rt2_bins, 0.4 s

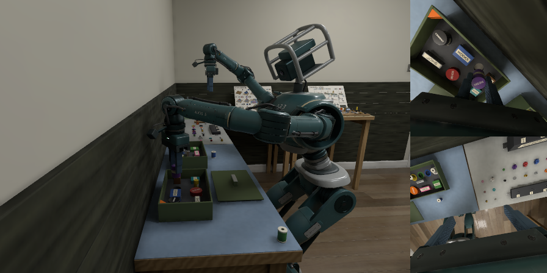R 382 -335 319, 0 0 -100, 0 -100 0, 110. L 551 275 98, 0 0 -100, 50 -87 0, 28. Base. Camera 506 1009 400, -7 -96 -26, -100 7 0

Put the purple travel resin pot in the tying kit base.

0 128 128 128 128 128 128 0 128 128 121 128 128 128 212 128 128 128
